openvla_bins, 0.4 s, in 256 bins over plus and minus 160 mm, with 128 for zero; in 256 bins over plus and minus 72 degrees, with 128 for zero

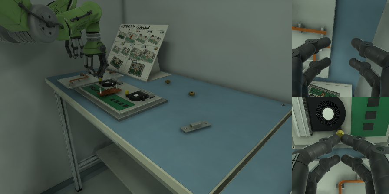R -221 -105 853, 1 92 39, -76 26 -60, 0, tips 19 -7 147, 18 9 147, -18 9 147, -18 -8 147. L -380 -228 1010, 2 92 39, -74 -25 63, 29, tips 18 23 146, 18 -22 147, -18 -23 146, -18 23 146. Base. Camera 283, -1 -92 -39

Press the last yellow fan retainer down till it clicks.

128 132 130 128 128 128 0 128 135 125 128 118 124 128 118 124 128 138 124 128 128 128 128 128 128 59 128 128 128 128 128 128 128 128 128 128 128 128 128 128 128
